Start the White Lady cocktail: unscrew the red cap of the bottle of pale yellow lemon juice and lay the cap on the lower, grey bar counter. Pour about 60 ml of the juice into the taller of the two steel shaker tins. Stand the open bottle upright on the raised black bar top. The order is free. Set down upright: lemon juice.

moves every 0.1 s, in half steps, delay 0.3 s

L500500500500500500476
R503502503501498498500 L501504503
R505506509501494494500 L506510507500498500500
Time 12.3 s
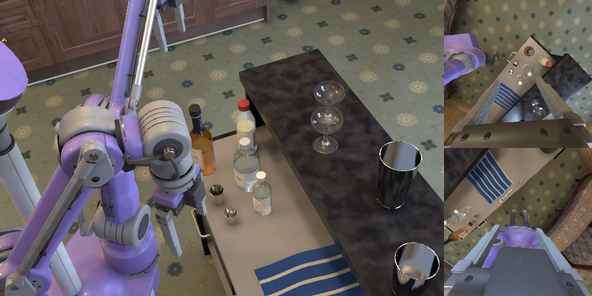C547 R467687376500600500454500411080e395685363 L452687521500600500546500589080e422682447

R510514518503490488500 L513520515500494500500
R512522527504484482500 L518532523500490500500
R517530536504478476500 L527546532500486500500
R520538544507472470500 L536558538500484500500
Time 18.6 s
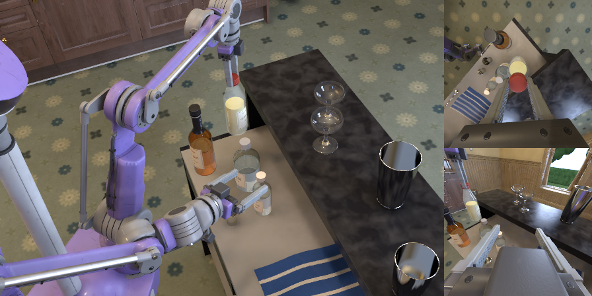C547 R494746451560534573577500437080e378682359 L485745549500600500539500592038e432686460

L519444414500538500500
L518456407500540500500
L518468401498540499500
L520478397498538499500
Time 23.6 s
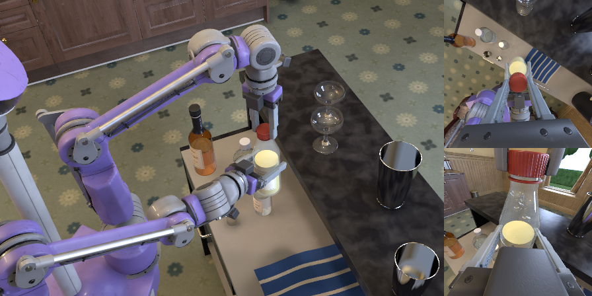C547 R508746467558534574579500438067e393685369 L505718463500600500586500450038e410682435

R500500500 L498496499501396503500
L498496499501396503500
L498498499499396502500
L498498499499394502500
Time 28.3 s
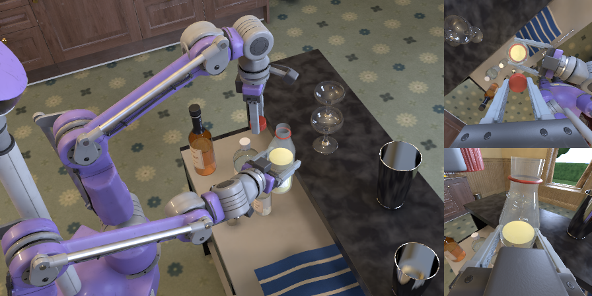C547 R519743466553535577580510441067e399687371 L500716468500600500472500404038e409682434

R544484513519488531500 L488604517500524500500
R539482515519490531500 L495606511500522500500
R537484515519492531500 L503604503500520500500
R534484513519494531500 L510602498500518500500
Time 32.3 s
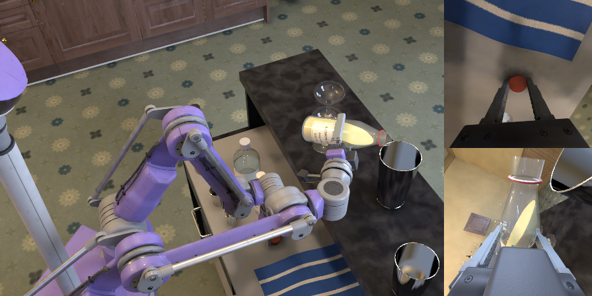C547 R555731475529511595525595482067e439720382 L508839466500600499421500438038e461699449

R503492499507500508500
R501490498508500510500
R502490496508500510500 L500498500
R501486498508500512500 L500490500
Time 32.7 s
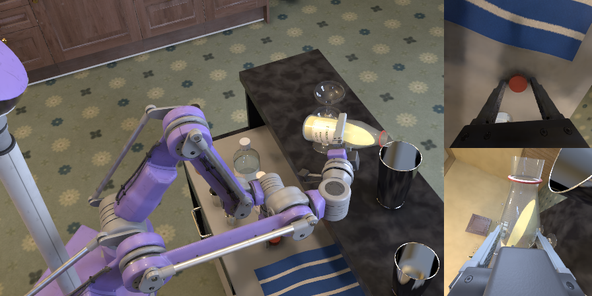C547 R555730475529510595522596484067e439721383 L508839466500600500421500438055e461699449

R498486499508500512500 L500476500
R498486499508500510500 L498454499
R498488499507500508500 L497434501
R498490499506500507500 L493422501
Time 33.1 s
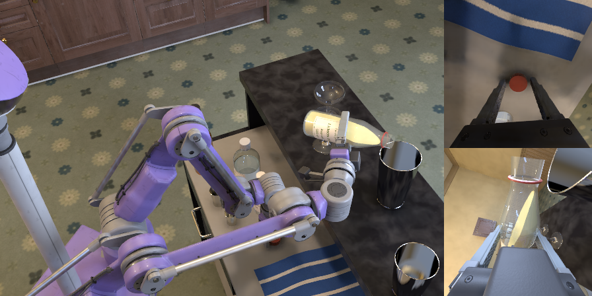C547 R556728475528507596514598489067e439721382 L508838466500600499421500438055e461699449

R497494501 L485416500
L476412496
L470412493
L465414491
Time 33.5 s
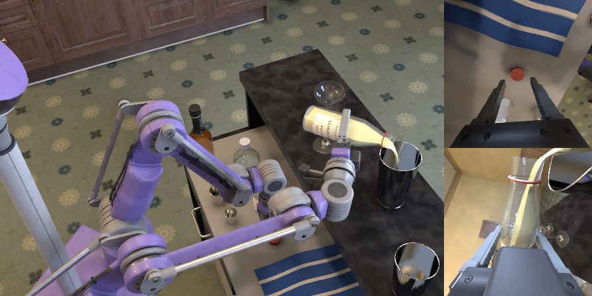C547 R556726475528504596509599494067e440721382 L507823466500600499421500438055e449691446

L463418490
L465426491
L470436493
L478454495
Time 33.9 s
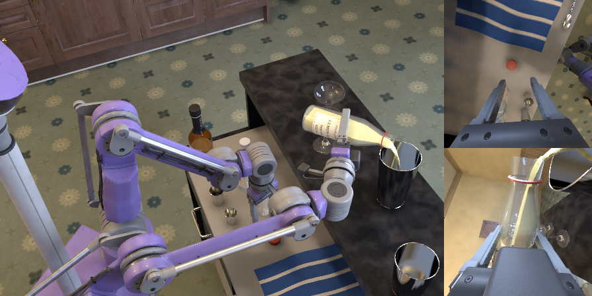C547 R555726475528504596509599494067e439721382 L500804465500600499421500438055e427683440

L486472496
L495486498
hold
hold
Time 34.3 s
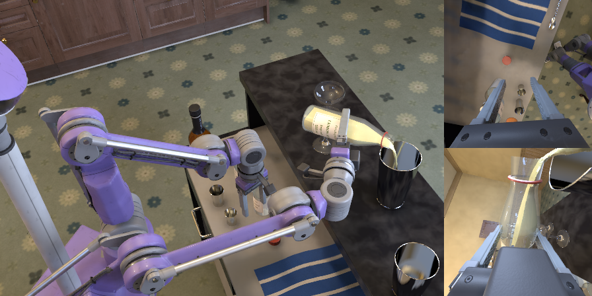C547 R555726475528504596509599494067e439721382 L495792463500600499421500438055e411682435

hold
hold
hold
hold
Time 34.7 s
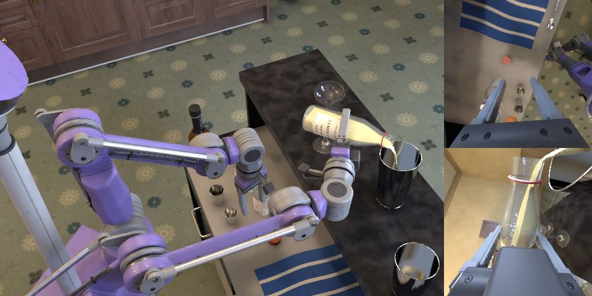C547 R555726475528504596509599494067e439721382 L494791463500600499421500438055e409682435

hold
hold
hold
hold
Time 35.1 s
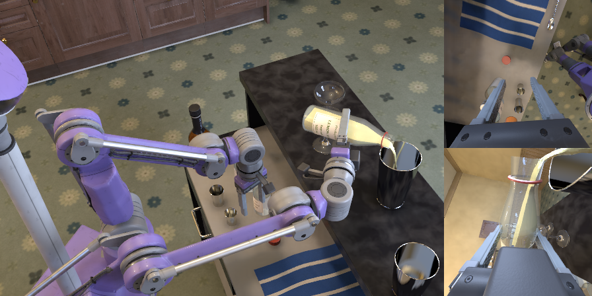C547 R555726475528504596509599494067e439721382 L494791463500600499421500438055e409682435

hold
hold
hold
hold
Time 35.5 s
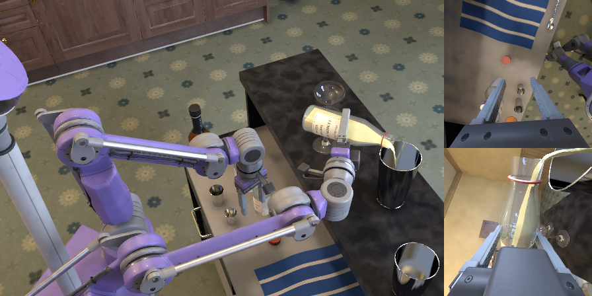C547 R555726475528504596509599494067e439721382 L494791463500600499421500438055e409682435

hold
hold
R501502498499500497500
R501506498498500495500
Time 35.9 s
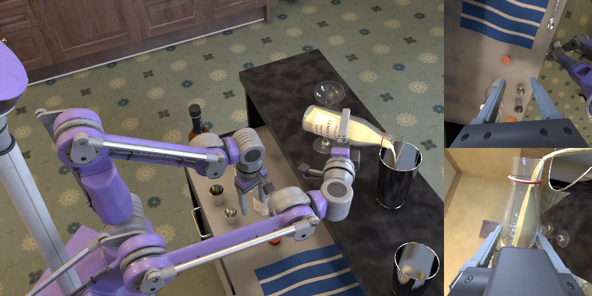C547 R555726475528504596509599494067e439721382 L494791463500600499421500438055e409682435

R500508500494500493500
R500510500493500492500
R500510500493500490500
R498510499494500489500
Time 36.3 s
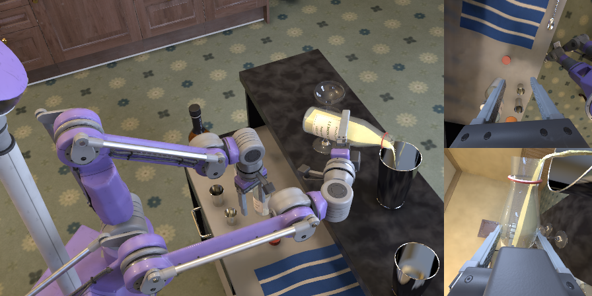C547 R556727475528504596511599492067e440721382 L494791463500600499421500438055e409682435

R498508499492500490500
R497506501493500492500
R499504502494500493500
R499502502496500494500
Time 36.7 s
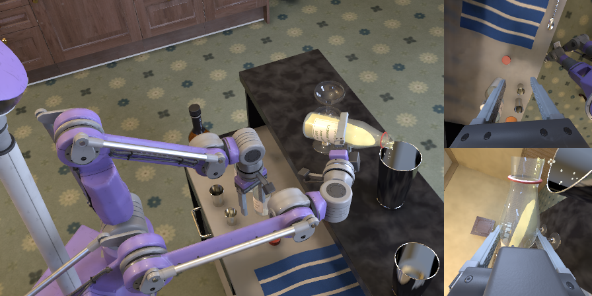C547 R556730475528508596519597486067e439721382 L494791463500600499421500438055e409682435

R500500500
hold
R498500499500500500500
hold
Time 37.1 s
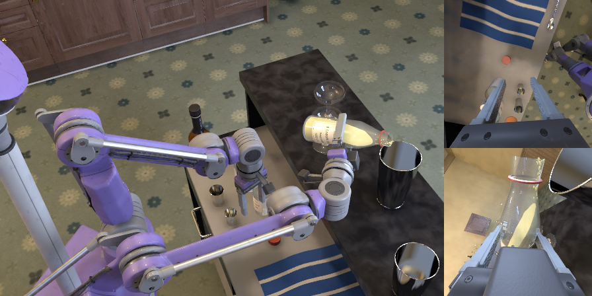C547 R555731475529511595524595482067e439721383 L494791463500600499421500438055e409682435

hold
hold
hold
hold
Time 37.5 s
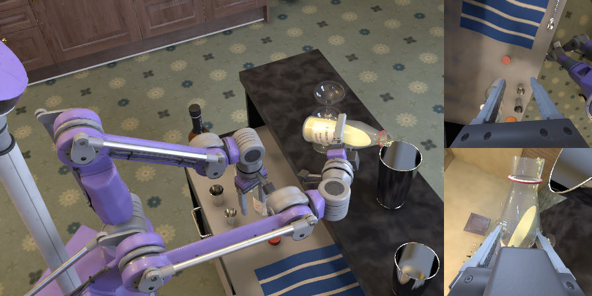C547 R555731475529511595525595482067e439720382 L494791463500600499421500438055e409682435

R499498497
hold
hold
hold
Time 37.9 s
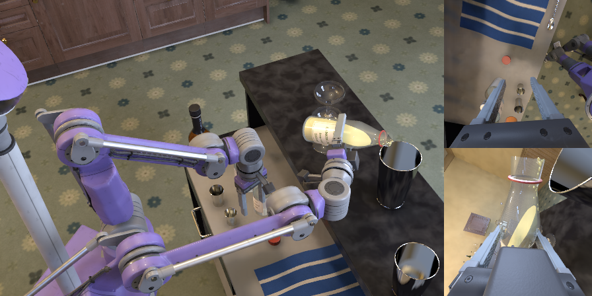C547 R555731475529511595525595482067e439720382 L494791463500600499421500438055e409682435

R500500500499500497500
R498502499496500494500
R496506500492502488500
R496510500488502482500
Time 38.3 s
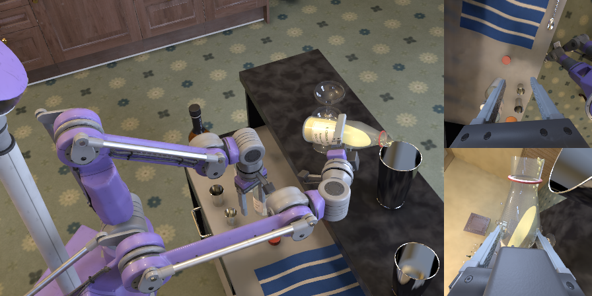C547 R555731475529511595525595481067e439720382 L494791463500600499421500438055e409682435

R496512500484500477500
R498512499479500473500
R498512499478500470500
R496510498478500470500
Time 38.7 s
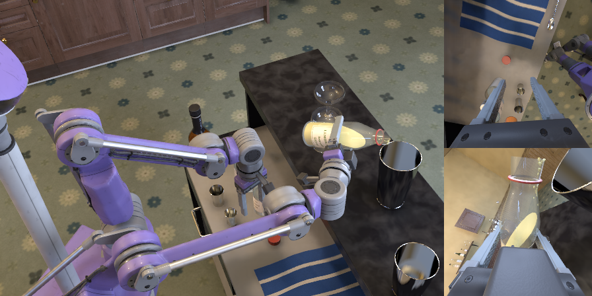C547 R555733475531515594535590474067e437718382 L494791463500600499421500438055e409682435

R496506498480500471500
R499504497480500471500
R499504497483500475500
R501502498485500480500
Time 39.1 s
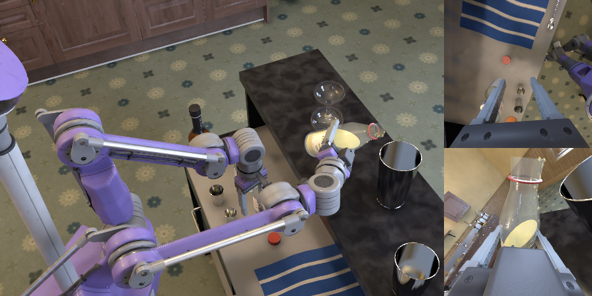C547 R554736474535523591554574460067e435715382 L494791463500600499421500438055e409682435

R501502498491500487500
R499500497494500493500
R498500499497500497500
hold
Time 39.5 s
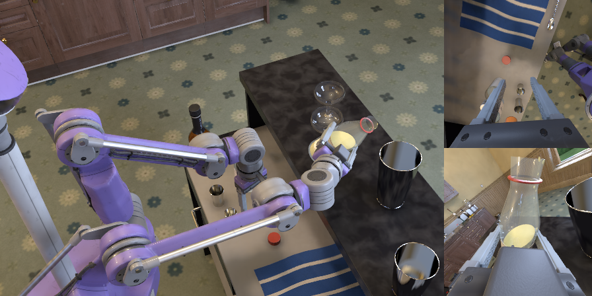C547 R554737474540528587566558452067e433712382 L494791463500600499421500438055e409682435

hold
hold
R500498500504498506500
R500500500506498511500
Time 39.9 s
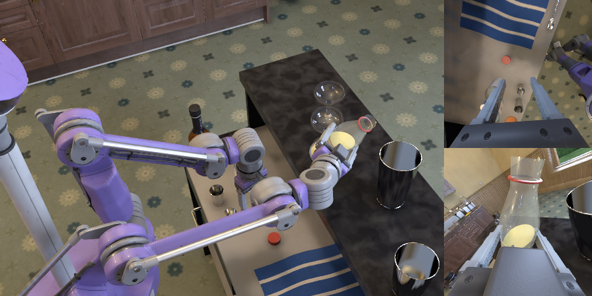C547 R554737474541529587567555451067e432712382 L494791463500600499421500438055e409682435

R502498501512500518500
R501496503516502523500
R499492502519500526500
R500492500523500528500
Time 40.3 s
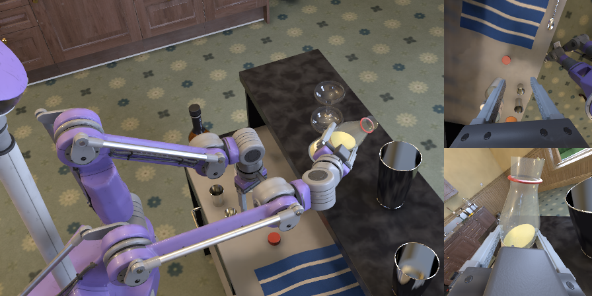C547 R554737474538528588564561453067e433713382 L494791463500600499421500438055e409682435

R500490500522500530500
R502486501522500530500
R502482501522500530500
R504480502524500530500
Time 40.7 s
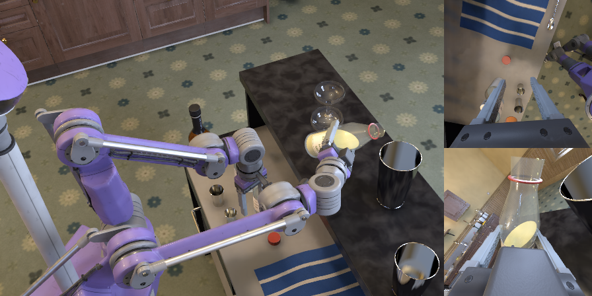C547 R555736474533521592548580464067e436717382 L494791463500600499421500438055e409682435

R504480502522500530500
R503480499519500526500
R501480498518500523500
R501482498517502521500
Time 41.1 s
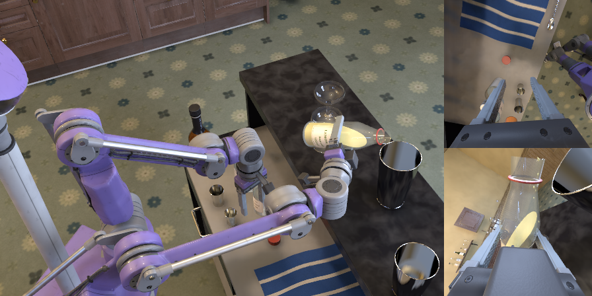C547 R555732475530514595531592477067e438719382 L494791463500600499421500438055e409682435

R501482498514502517500
R500482500511500514500
R500484500507500510500
R500488500506500507500
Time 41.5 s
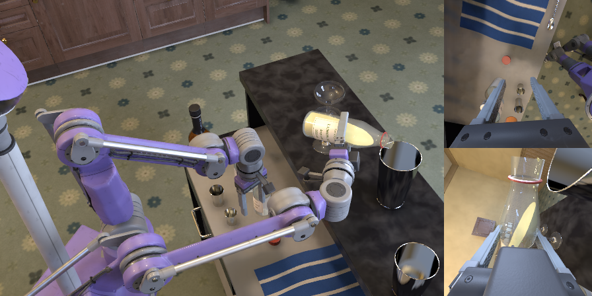C547 R556729475529506596515598489067e439721382 L494791463500600499421500438055e409682435

hold
hold
hold
hold
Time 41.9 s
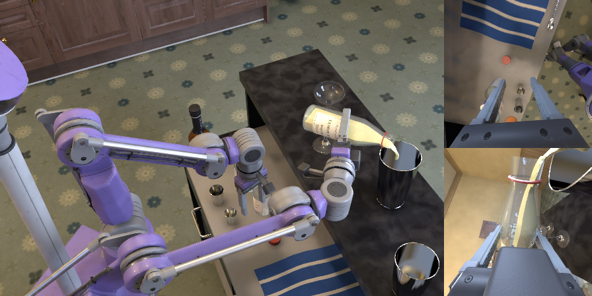C547 R556726475528504596508599494067e439721382 L494791463500600499421500438055e409682435

R500500500499500497500
R500502500
R498506499496500494500
R498510499493500490500
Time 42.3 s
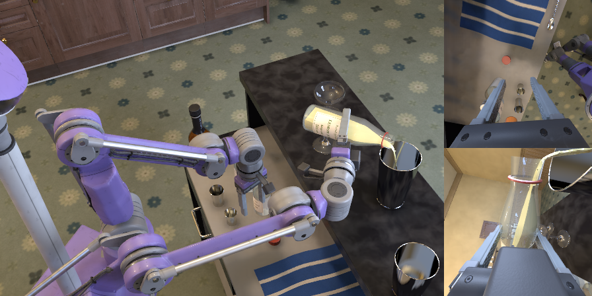C547 R556726475528503596508599494067e439721382 L494791463500600499421500438055e409682435

R497514501491500487500
R497516501489500486500
R497516501486500483500
R497514501485500480500
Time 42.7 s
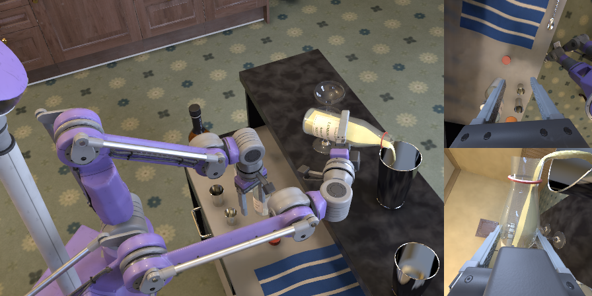C547 R556728475528506596514598490067e439721382 L494791463500600499421500438055e409682435

R497516501482498477500
R496516498480498476500
R497514497481500474500
R495512498481502474500
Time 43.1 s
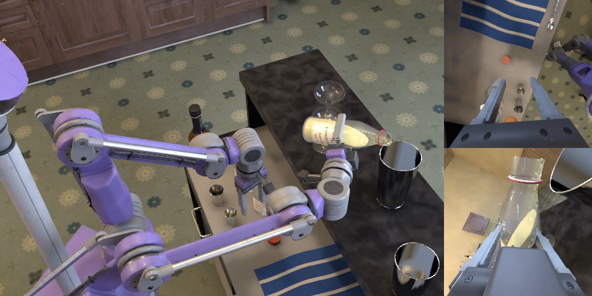C547 R555732475530512595528594479067e438720382 L494791463500600499421500438055e409682435

R496510498482500472500
R498508499480500471500
R501508498480500471500
R499506497479500473500
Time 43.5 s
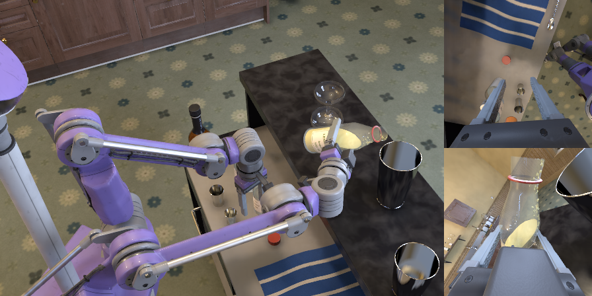C547 R554735475533520592546582465067e436717382 L494791463500600499421500438055e409682435

R499504497479498473500
R502502496480500471500
R502502496480500471500
R499502497480500471500
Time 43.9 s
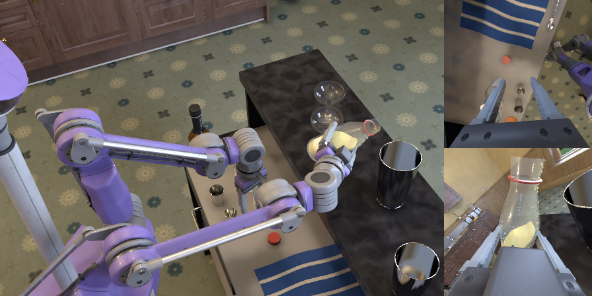C547 R555737474538527589562563454067e434714382 L494791463500600499421500438055e409682435

R499504497479498473500
R497506497481498474500
R498506495481500474500
R498508495481500474500
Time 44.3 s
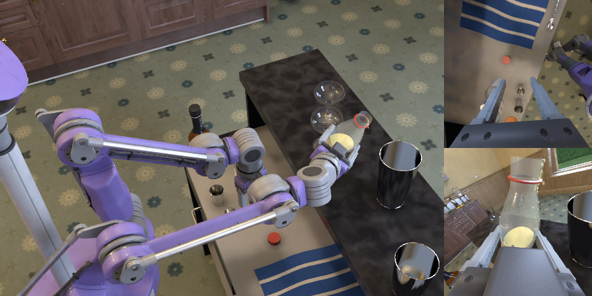C547 R555738474544532584574540446067e431711383 L494791463500600499421500438055e409682435

R494516493481498474500
R491526491481498474500
R490540493487498481500
R492548494492498490500
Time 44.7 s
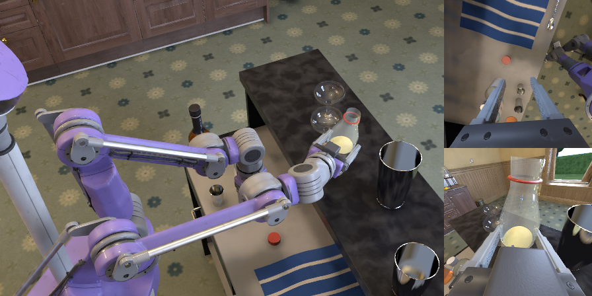C547 R555740473550535579580517442067e428708382 L494791463500600499421500438055e409682435

R497542497495500496500
R500530500
R499518502
R498510499
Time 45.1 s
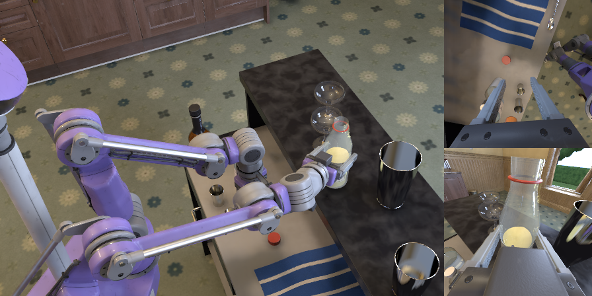C547 R553749471553535577582501443067e426706382 L494791463500600499421500438055e409682435

hold
R501500498501500498500
hold
hold
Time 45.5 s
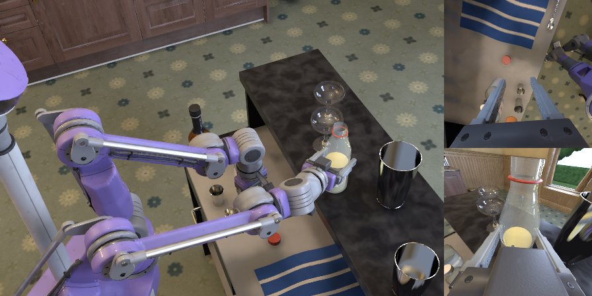C547 R553753471554536577582501442067e427706382 L494791463500600499421500438055e409682435

R500500500
R500502500
R500506500
R500498500
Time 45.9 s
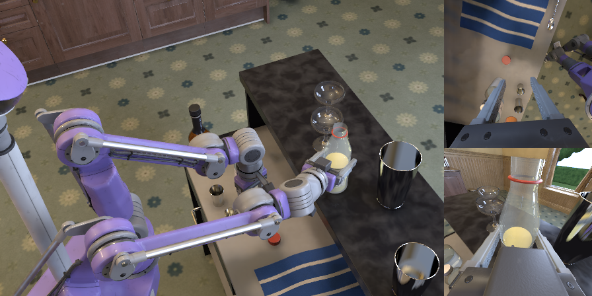C547 R553753471554535577582501442067e427706382 L494791463500600499421500438055e409682435

hold
hold
hold
hold
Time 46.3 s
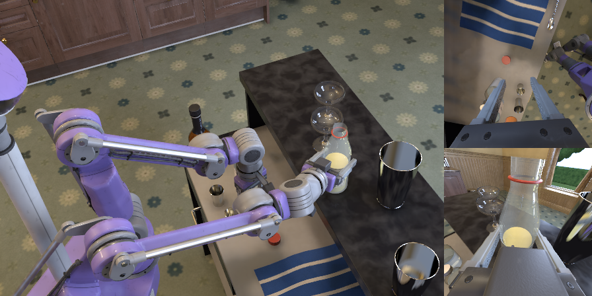C547 R553753471554535577582500442067e427706382 L494791463500600500421500438055e409682435

hold
R500500500500500500514
hold
hold
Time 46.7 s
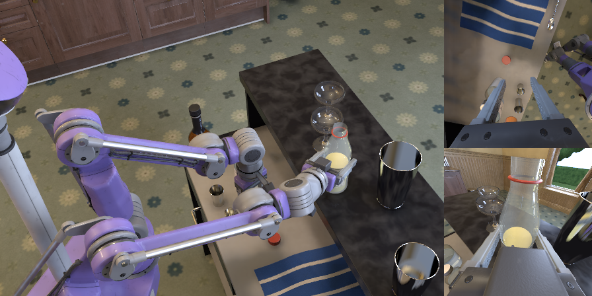C547 R553753471554535577582500442067e427706382 L494791463500600499421500438055e409682435

hold
R498500499
R493500492
R487498481
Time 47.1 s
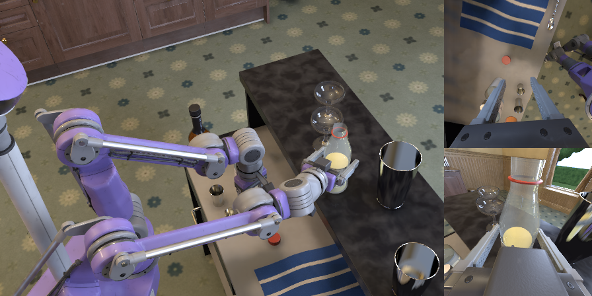C547 R553753471554535577582500442080e427706382 L494791463500600500421500438055e409682435

R475494463
R464488449
R456482436
R453478433
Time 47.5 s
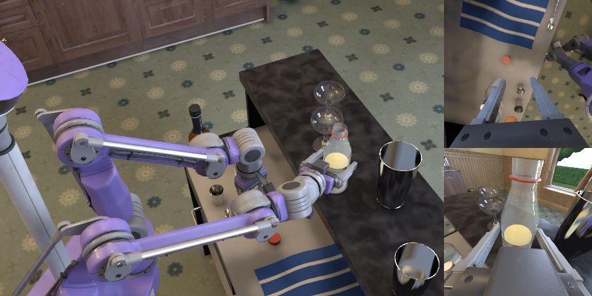C547 R551752468554535577582500442080e426705381 L494791463500600499421500438055e409682435

R459474440
R469474453
R479480469
R487486481
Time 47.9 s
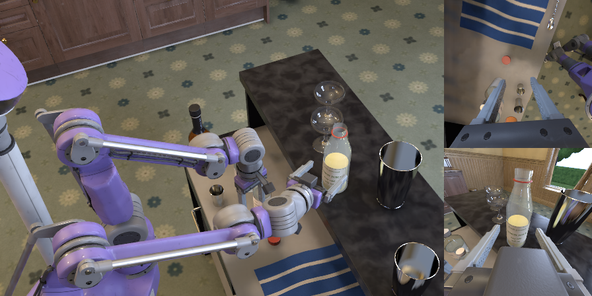C547 R541748455554535577582500442080e417696374 L494791463500600499421500438055e409682435

hold
hold
hold
hold
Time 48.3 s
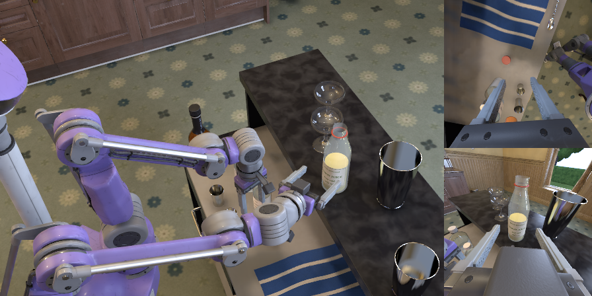C547 R537744449554535577582500442080e410692370 L494791463500600499421500438055e409682435

R500500500
hold
hold
hold
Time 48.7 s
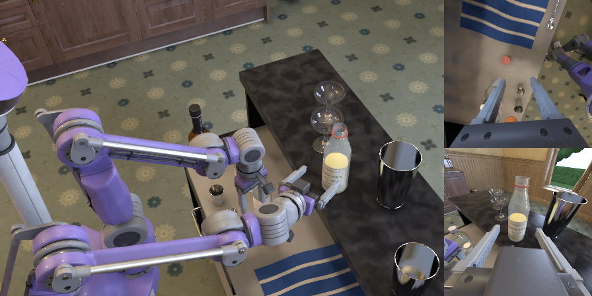C547 R537744449554535577582500442080e410692370 L494791463500600499421500438055e409682435

hold
hold
hold
hold
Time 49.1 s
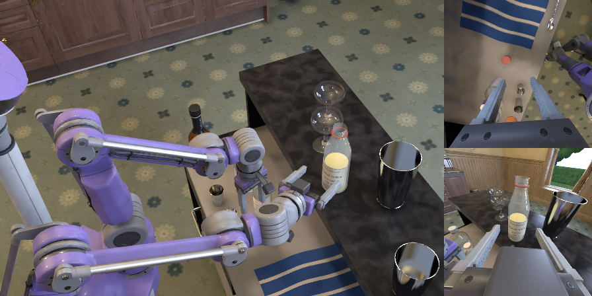C547 R537744449554535577582500442080e410692370 L494791463500600499421500438055e409682435

hold
hold
hold
hold
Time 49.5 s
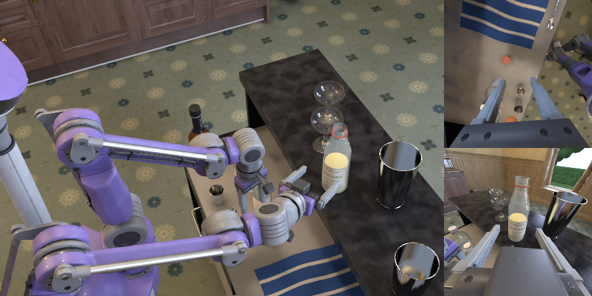C547 R537744449554535577582500442080e410692370 L494791463500600499421500438055e409682435

hold
hold
hold
hold
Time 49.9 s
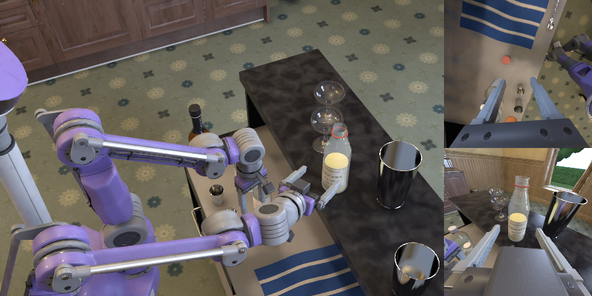C547 R537744449554535577582500442080e410692370 L494791463500600499421500438055e409682435

done
